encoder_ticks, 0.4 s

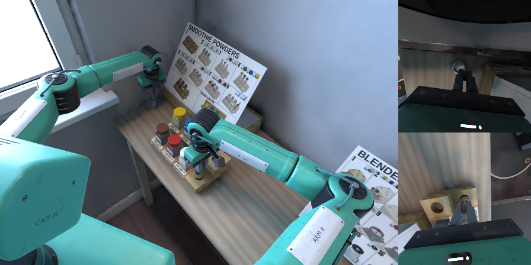R joints 79 29 -85 110 -100 93 18, 514 -68 910, 0 1 -100, -88 48 0, 11. L joints 85 19 -97 38 -93 79 -103, 824 282 867, 7 10 -99, 83 -55 0, 8. Torso joints 612. Base. Camera 64 -219 1624, 62 22 -75, 36 -93 2
2943,2384,1086,3297,915,3103,2254,11,3013,2263,947,2480,985,2947,873,8,612,0,0,2048

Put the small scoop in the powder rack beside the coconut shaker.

2942,2382,1084,3295,913,3103,2257,8,3013,2263,947,2479,985,2947,873,6,612,0,0,2048
